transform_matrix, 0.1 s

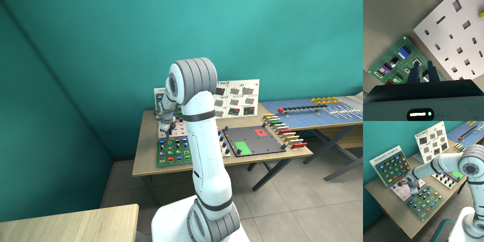R 539 52 871, 0 0 -100, 72 -70 0, 20. Camera 4 126 1470, 71 -21 -67, -29 -96 0
matrix: 0.697 0.717 -0.003 0.539 0.717 -0.697 0.001 0.052 -0.001 -0.003 -1.000 0.871; gripper: 0.020

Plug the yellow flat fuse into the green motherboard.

matrix: 0.896 0.444 -0.003 0.602 0.444 -0.896 0.002 0.041 -0.001 -0.003 -1.000 0.871
